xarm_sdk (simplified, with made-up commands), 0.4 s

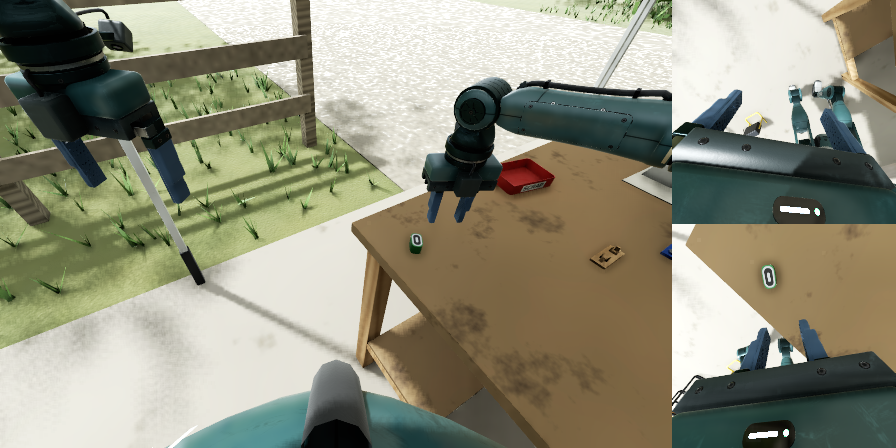R 529 -207 958, -1 0 -100, 2 -100 0, 42. L 399 239 1127, 0 0 -100, -26 -97 0, 110. Base. Head 0 44. Camera 111 0 1338, 72 0 -70, 0 -100 0
right.set_servo_cartesian([528.5, -206.6, 957.8, 179.9, 0.4, 1.3])
right.set_gripper_position(321)
left.set_servo_cartesian([399.3, 238.7, 1127.0, -180.0, -0.1, -14.8])
left.set_gripper_position(850)
base.move(0.0, 0.0, 0.0)
head.move(0.1, 44.1)

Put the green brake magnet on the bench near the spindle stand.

right.set_servo_cartesian([582.3, -194.1, 886.7, 179.9, -0.2, -4.8])
left.set_servo_cartesian([399.3, 238.9, 1127.1, -180.0, -0.1, -14.8])
